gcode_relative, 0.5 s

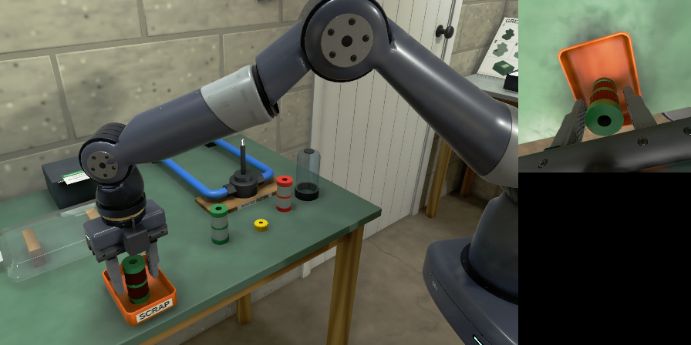R 658 -127 848, 0 0 -100, -89 -46 0, 49. Base. Camera 555 407 1305, -17 -87 -47, -98 19 -1

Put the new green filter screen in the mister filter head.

G91 G1 X0.0 Y-0.6 Z12.4 A0.0 B0.0 C0.0 S54.1
